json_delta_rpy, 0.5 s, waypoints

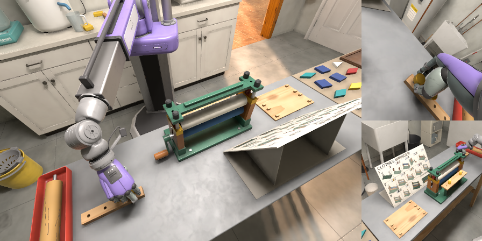R 818 53 61, 0 0 -100, 78 63 0, 25, tips 15 26 122, 24 66 123, 6 65 123, -9 31 77, -18 32 68. Base. Camera 991 240 586, -65 -4 -76, 2 100 -7

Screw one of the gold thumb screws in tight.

{"arm": {"position": {"x": 0.0, "y": -0.1, "z": 0.0}, "grip": 0.09, "thumb": {"thumb_x": 3.0, "thumb_y": 28.7, "thumb_z": -11.3}, "index": {"index_x": -2.0, "index_y": -16.0, "index_z": -4.1}, "middle": {"middle_x": -1.2, "middle_y": -15.1, "middle_z": -6.1}, "ring": {"ring_x": 0.2, "ring_y": -2.0, "ring_z": -7.2}, "little": {"little_x": 2.4, "little_y": -1.9, "little_z": -8.3}}}
